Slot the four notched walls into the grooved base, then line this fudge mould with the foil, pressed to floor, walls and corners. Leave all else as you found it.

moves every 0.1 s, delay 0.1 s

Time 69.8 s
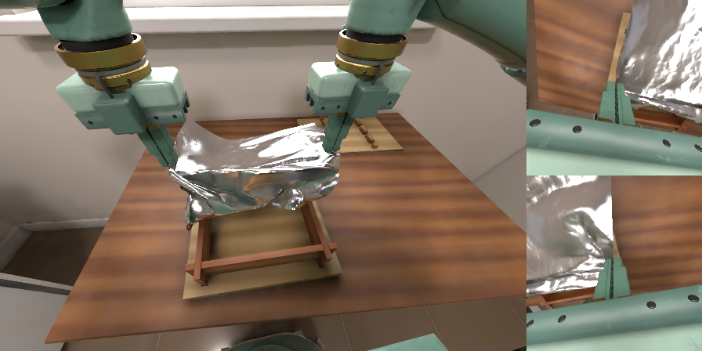C550 R531553309500600500599500513001e599520300 L463552301500600500599500513001e398502269 E490550

R499479510 L497479510
R499480511 L498479511
R498481516 L497481516
R497484521 L496485521
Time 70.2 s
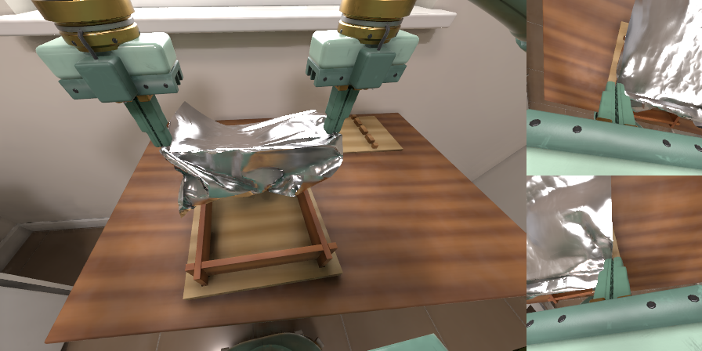C550 R530545314500600500599500513001e597514300 L462544305500600500599500513001e400499268 E490550

R497490525 L495490525
R497494528 L495494528
R496495530 L496495529
R496495530 L496496530
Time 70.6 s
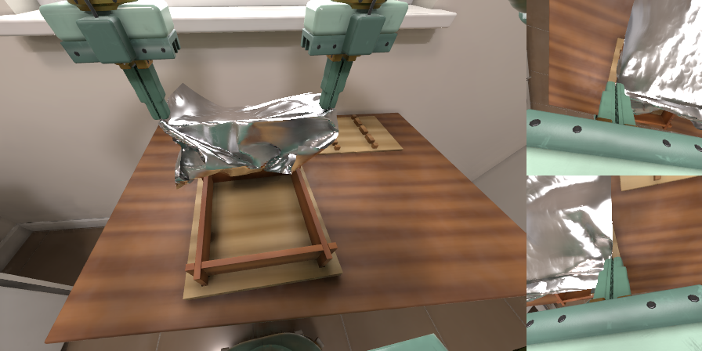C550 R529540324500600499599500513001e592510300 L460539316500600500599500513001e405498271 E490550

R496495530 L496496530
R495495530 L496496529
R495496529 L496496528
R497496525 L497497525
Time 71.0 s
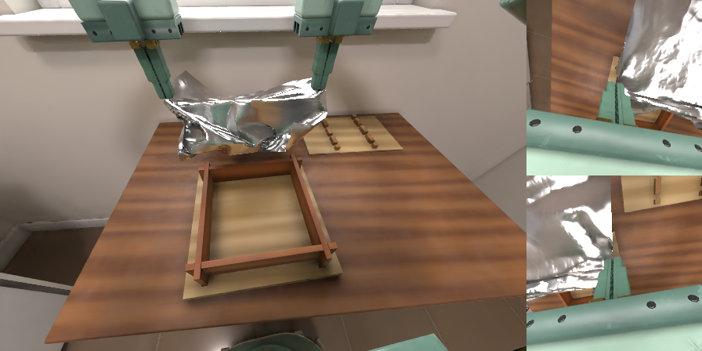C550 R527538338500600499599500513001e585506302 L458537329500600500599500513001e412499276 E490550

R498498515 L499498515
R499499505
hold
hold
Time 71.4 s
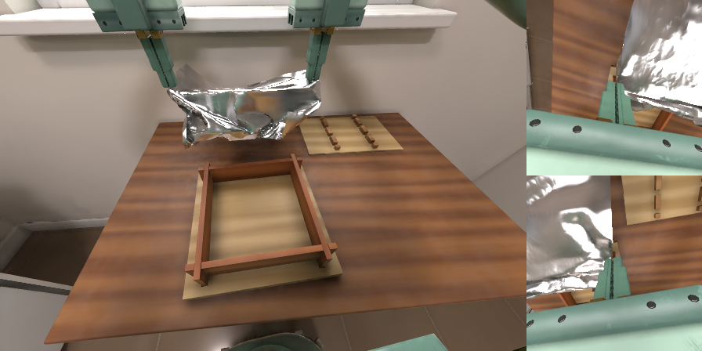C550 R526537345500600499599500513001e580505303 L458536336500600500599500513001e418500279 E490550

L500500500
hold
hold
hold
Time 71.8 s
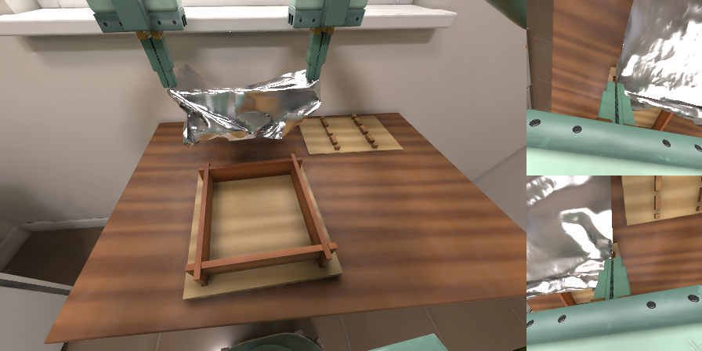C550 R526537345500600500599500513001e580505303 L458537336500600500599500513001e418501279 E490550

L500499499
hold
hold
hold
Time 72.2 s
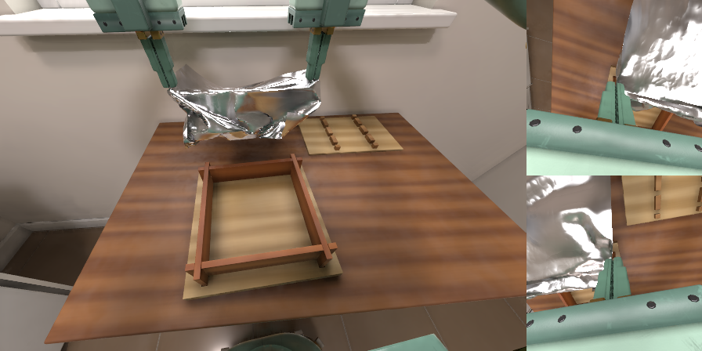C550 R526537345500600500599500513001e580505303 L458537336500600500599500513001e418501279 E490550

hold
B500499500
B499494500
B496486500
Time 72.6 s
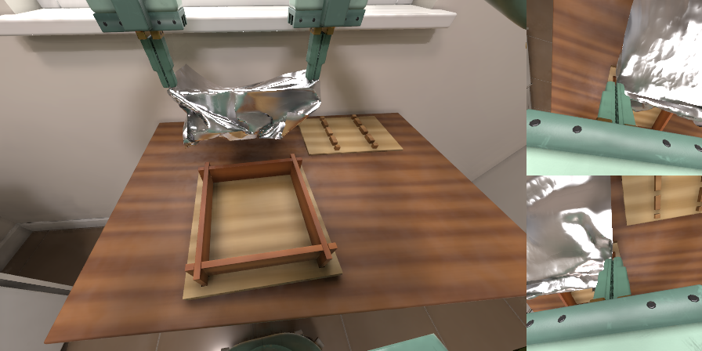C550 R526537345500600500599500513001e580505303 L458537336500600500599500513001e418501279 E490550

B494477500
B492469500
B490462501
B489456501
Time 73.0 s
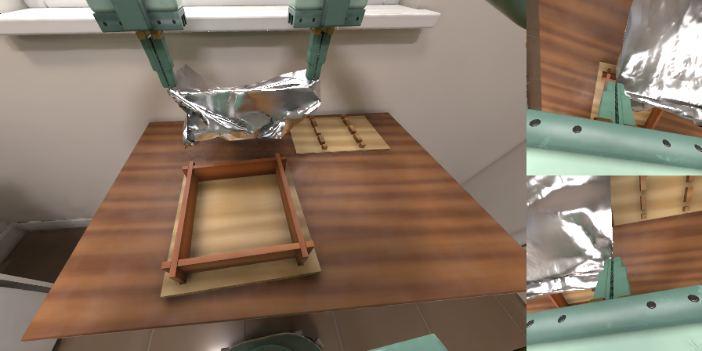C550 R526537345500600500599500513001e578505303 L458537336500600500599500513001e416500279 E490550

B488450500
B486446500
B485443500
B486443500
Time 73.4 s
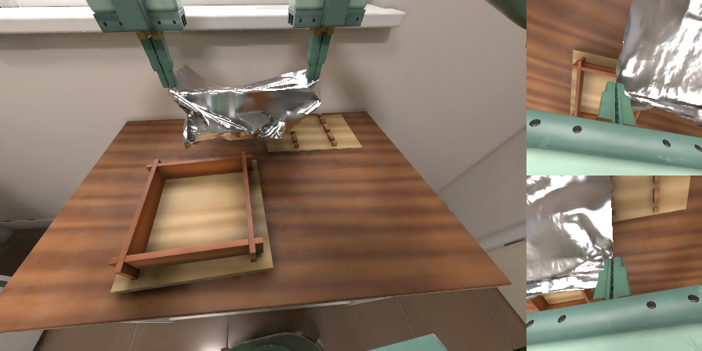C550 R526537345500600500599500513001e577505303 L458537336500600500599500513001e414500279 E490550

B486444500
B486445500
B487448501
B488453501
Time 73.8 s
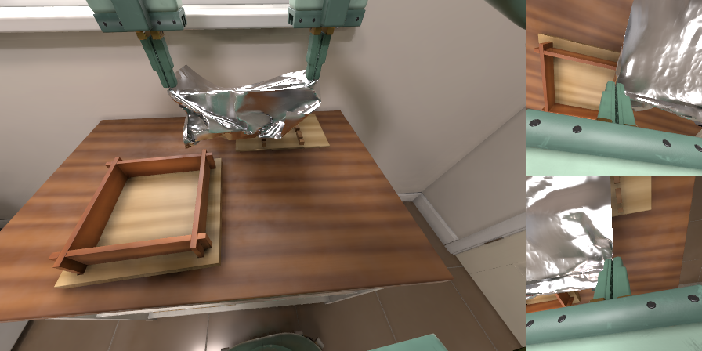C550 R526537345500600500599500513001e577505303 L458536336500600500599500513001e414501279 E490550

B489459500
B491466500
R500499499 B494474500
B496482500
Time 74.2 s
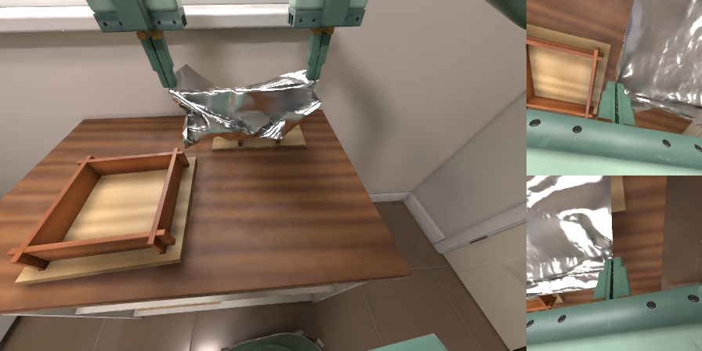C550 R526537345500600500599500513001e578505303 L458536336500600500599500513001e416501279 E490550

B497491500
hold
hold
hold
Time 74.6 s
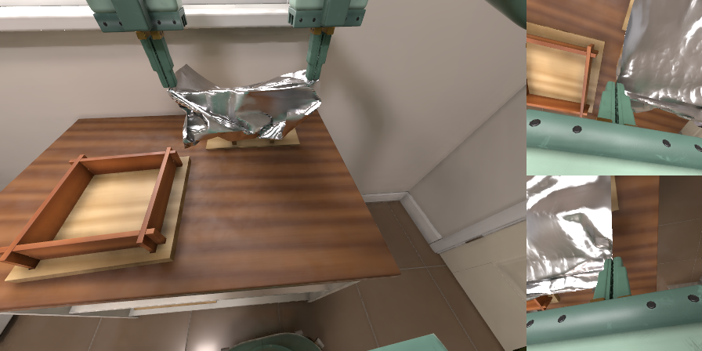C550 R526537345500600500599500513001e580505303 L458536336500600500599500513001e418501279 E490550

hold
hold
hold
hold
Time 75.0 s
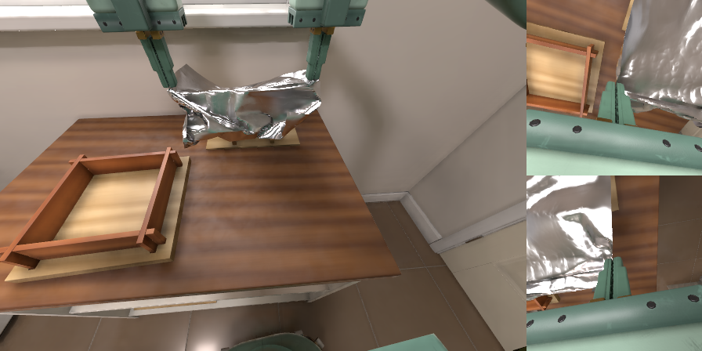C550 R526537345500600500599500513001e580505303 L458536336500600500599500513001e418501279 E490550

hold
hold
hold
hold
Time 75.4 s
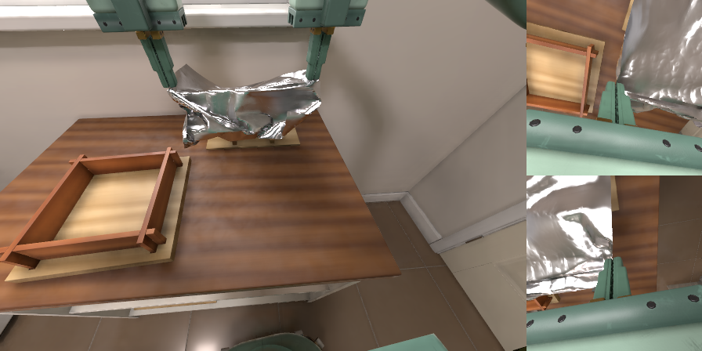C550 R526537345500600500599500513001e580505303 L458536336500600500599500513001e418501279 E490550

hold
hold
R495491492 L498509493501500496500
R490483486 L496519487501500493500
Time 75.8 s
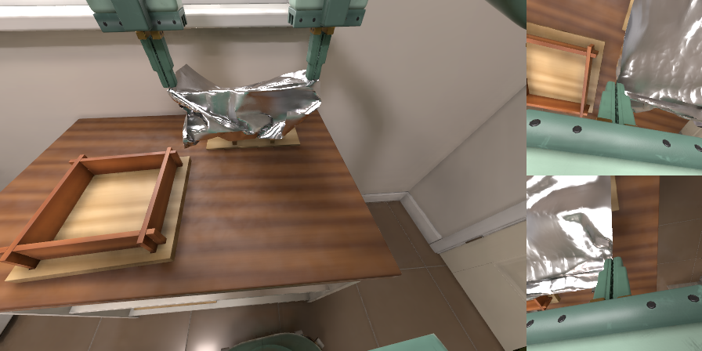C550 R526537345500600500599500513001e580505303 L458537336501600500599499513001e417500279 E490550

R486479482 L494523484501500491500
R487479482 L497524484501500491500
R488479482 L500523485501500491500
R488478482 L502523485501500490500
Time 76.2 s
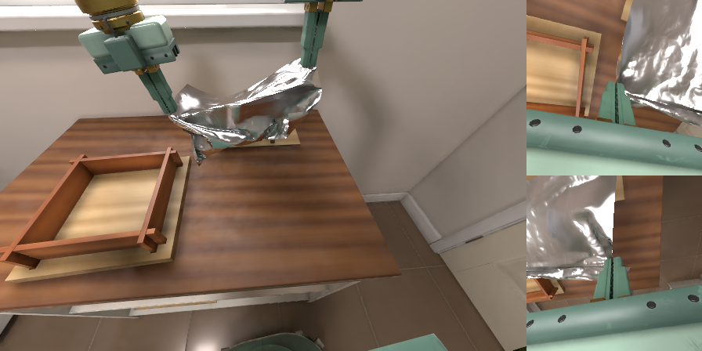C550 R521528338500600500599500513001e577500301 L456547330513599502598487512001e404508276 E490550

R487478481 L505522485501500490500
R486479480 L508520485501500490500
R487479481 L511518485501501490500
R487479482 L514517485501500490500
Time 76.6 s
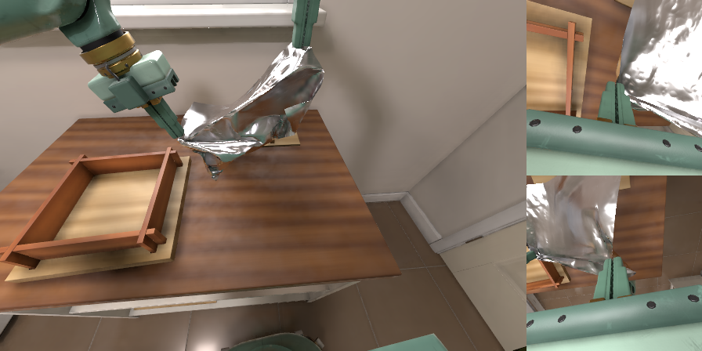C550 R515519330500600500599500513001e573494298 L459557324527596504595472512001e393517272 E490550

R486479482 L516514485501500490500
R486478481 L518511486501500491500
R487478482 L520509486501500491500
R488481484 L519508487501500491519
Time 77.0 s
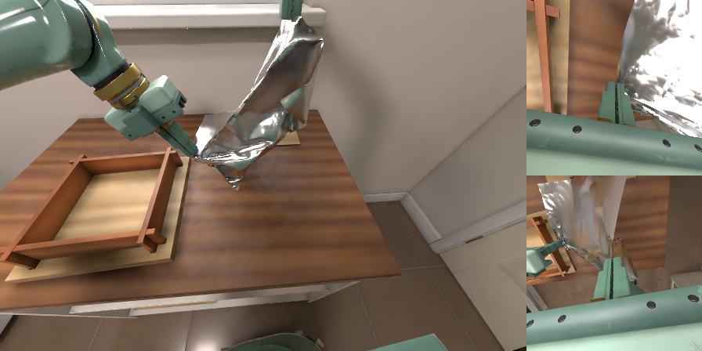C550 R508510322500600500599500513001e568487294 L466563317540591505591459511001e388525270 E490550

R493489490 L512504492
R498496496
hold
L499499500
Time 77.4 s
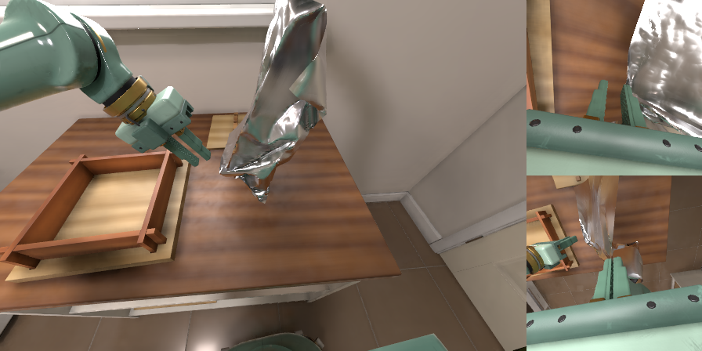C550 R506506319500600500599500513001e564484291 L470565315546589506588453511020e387529269 E490550

L490493498
L481486496
L477483494
L475484492500500501500
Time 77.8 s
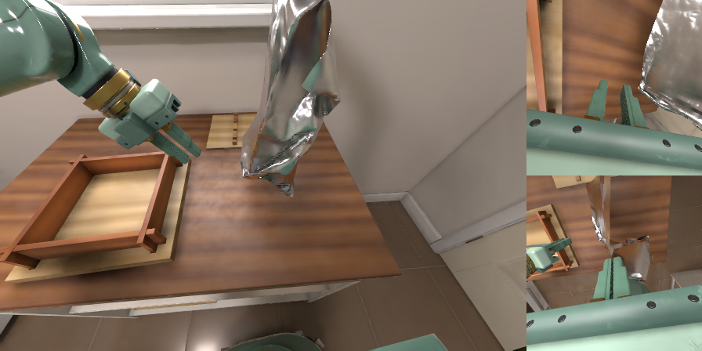C550 R506506319500600500599500513001e564484291 L464561314546588506588453511020e385528267 E490550

L475489487499500507500
L476494480498500513500
L477497475498500517500
L477499472498500518500
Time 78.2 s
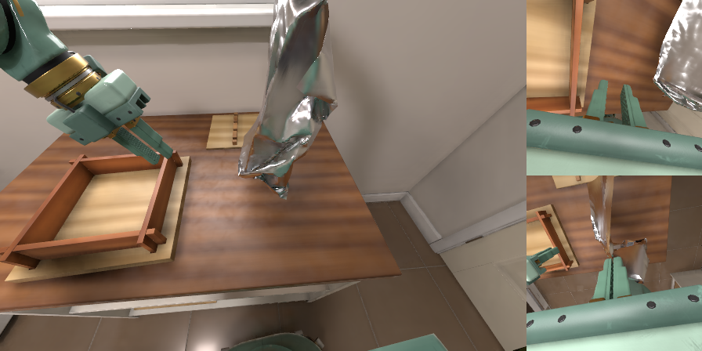C550 R506506319500600500599500513001e564484291 L454557307535594505593465512020e380523260 E490550

L477501471497500518500
L477501472497500517500
L478500474497500516500
L481499477497500515500
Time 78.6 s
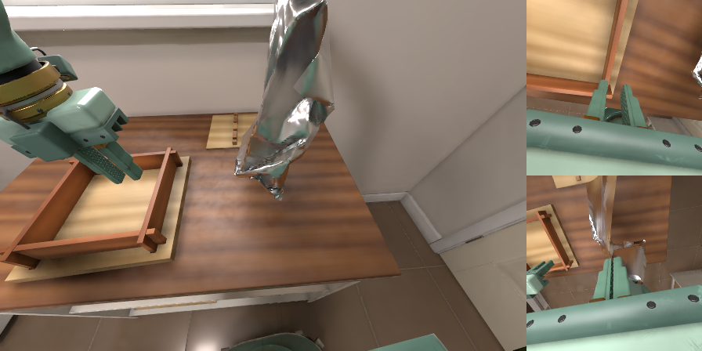C550 R506506319500600500599500513001e564484291 L444557296511599503599489513020e379515255 E490550

L489499486498500509500
hold
hold
hold
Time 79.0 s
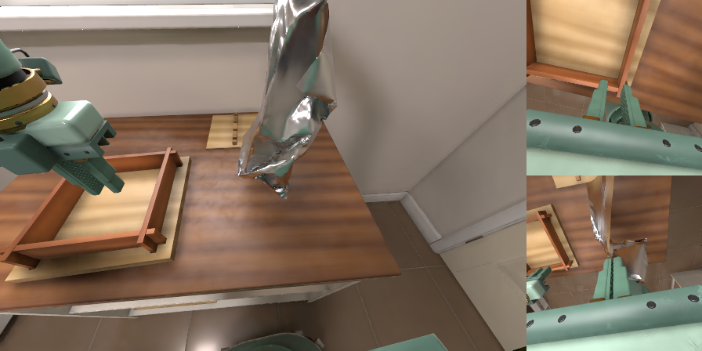C550 R506506319500600500599500513001e564484291 L440557291501600501599499513020e378512253 E490550

L500499499500500501500
hold
hold
R501499499
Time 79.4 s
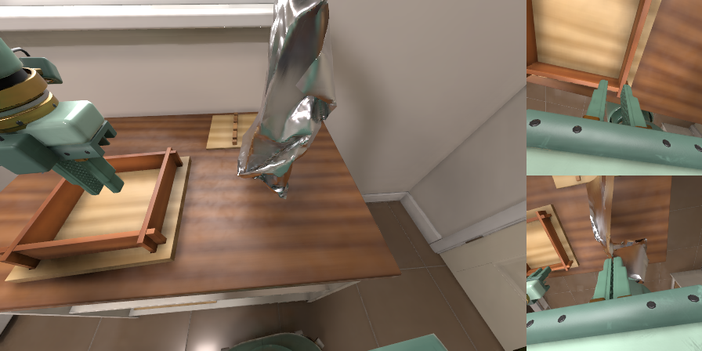C550 R506506319500600500599500513001e564484291 L440557291500600500599500513020e379511253 E490550

hold
hold
hold
R500500499500498500500
R500500499500489500500
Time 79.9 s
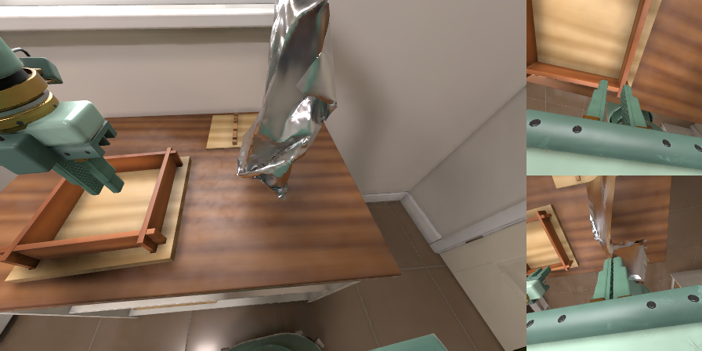C550 R506506319500600500599500513001e564484291 L440557291500600500599500513020e379511253 E490550

R501500500500480500500
R501500500501475500500
R501500500500474500500
R500500500500474500500
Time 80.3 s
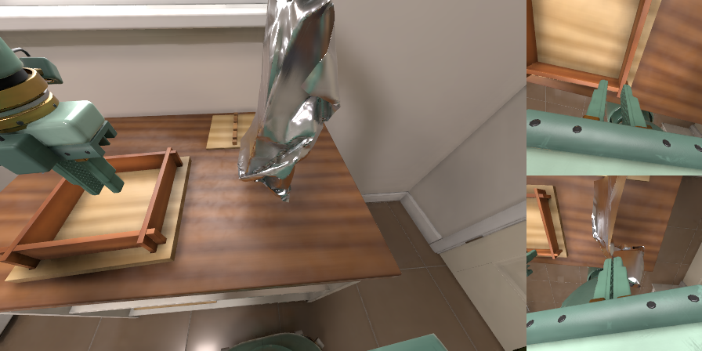C550 R506506319500600500593500537001e565483290 L440557291500600500599500513020e379511253 E490550

R500500500500474500500
R500500499500474500500
R500499498500474500500
R501499499500474500500
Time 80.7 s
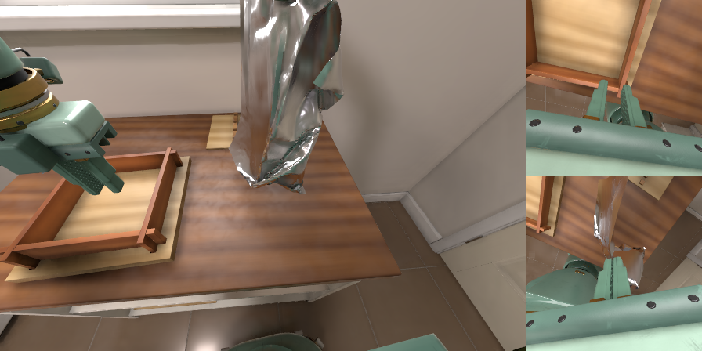C550 R506506319500600500567500574001e565482289 L440557291500600500599500513020e379511253 E490550

R501499499500474500500
R500499499501474501500e502502502
R500500498501475502500
R500500498501475502500
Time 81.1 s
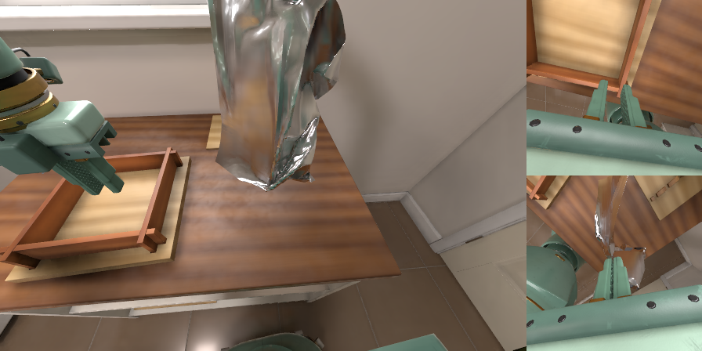C550 R506506319499600501534500594001e565482289 L440557291500600500599500513020e379511253 E490550

R499499498501474502500
R498499497501474502500
R498499496501474502500
R498499496501474502500
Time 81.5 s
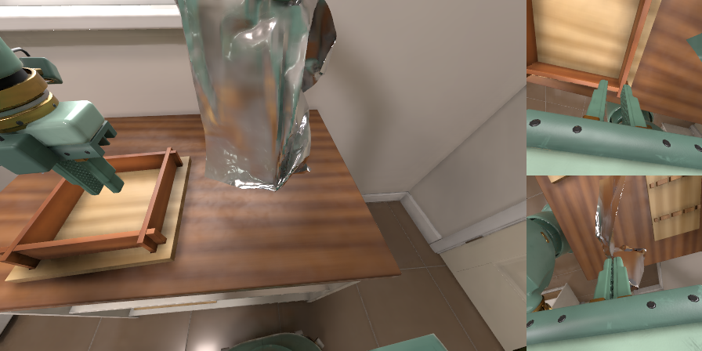C550 R506506318496600501495499600001e567482289 L440557291500600500599500513020e379511253 E490550

R498499497501475502500
R498500497500475502500
R497500497501474502500
R496500497502475503500
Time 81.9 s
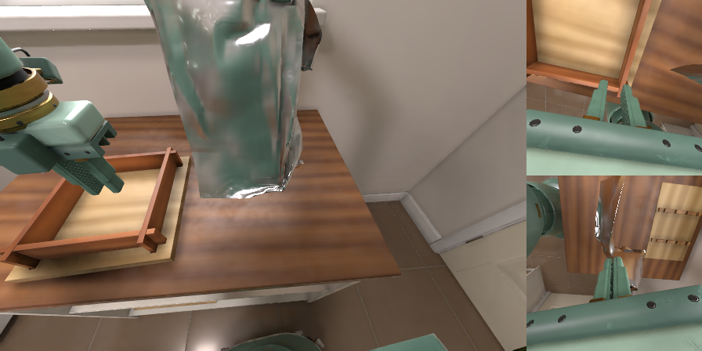C550 R505506317493600500458497591001e568482289 L440557291500600500599500513020e379511253 E490550

R494499495502475505500
R491500494504476507500
R488501494505477509500
R486501494506477510500
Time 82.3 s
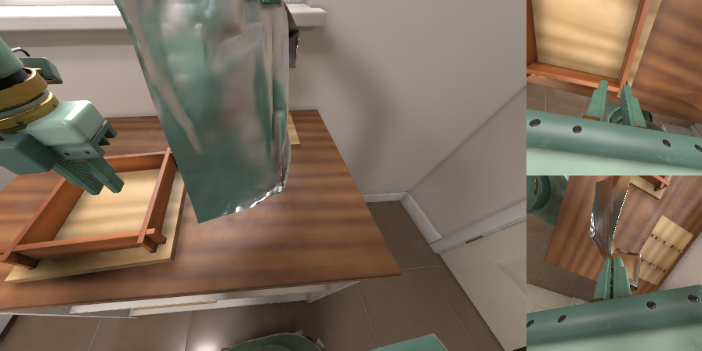C550 R501506315484599501428488568001e570484291 L440557291500600500599500513020e379511253 E490550

R486500494506477510500
R486500493505477510500
R486501493505477510500
R487501493506476510500
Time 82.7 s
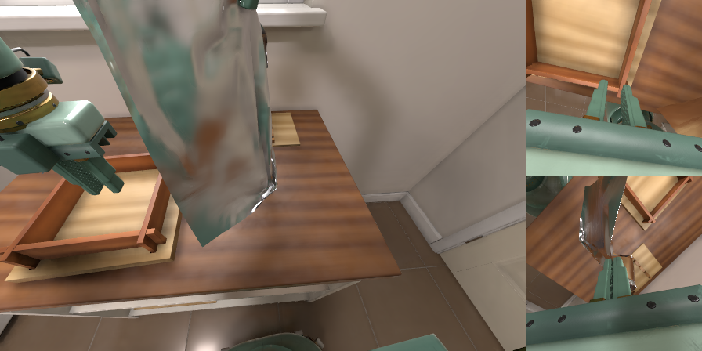C550 R496507313471596502414473543001e573489294 L440557291500600500599500513020e379511253 E490550

R487500492506477510500
R487500492505477510500
R487500493505479510500
R492499496503487506500 L500500500
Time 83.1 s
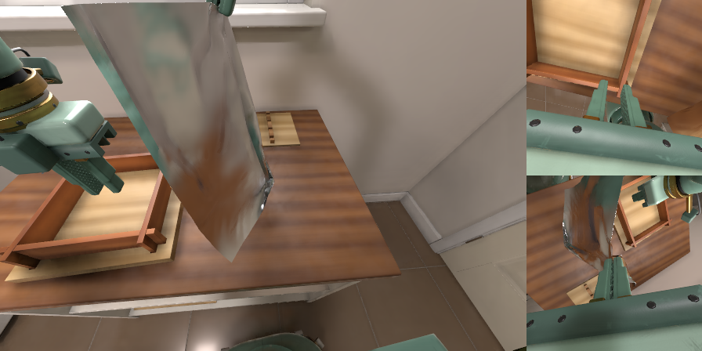C550 R490507310458591497410458507001e574494298 L440557291500600500599500513020e379511253 E490550

R498499498
hold
hold
hold
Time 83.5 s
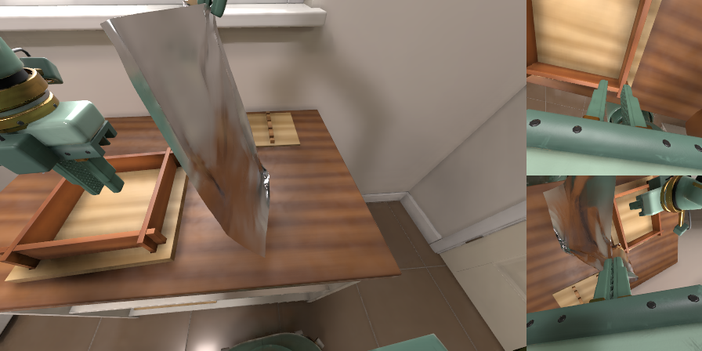C550 R488507309453588495412453496001e574496299 L440557291500600500599500513020e379511253 E490550

hold
hold
hold
hold
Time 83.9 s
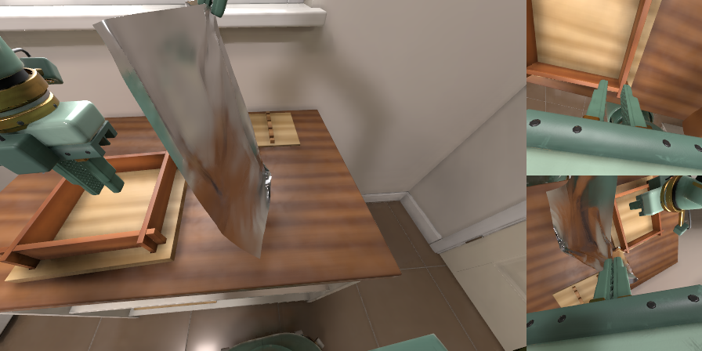C550 R488507309453588495412453496001e574496299 L440557291500600500599500513020e379511253 E490550

hold
hold
hold
hold
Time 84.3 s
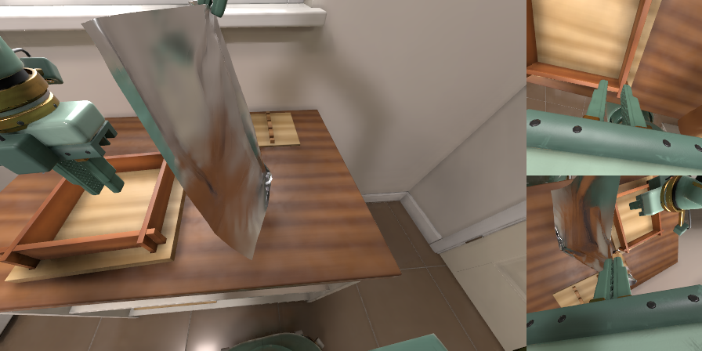C550 R488507309453588495412453496001e574496299 L440557291500600500599500513020e379511253 E490550

hold
hold
hold
hold
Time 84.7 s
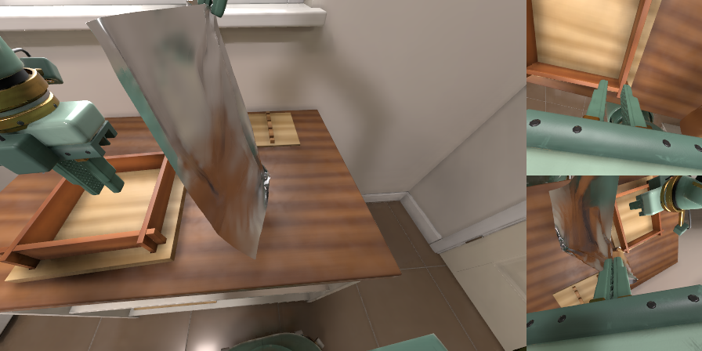C550 R488507309453588495412453496001e574496299 L440557291500600500599500513020e379511253 E490550

hold
hold
hold
hold
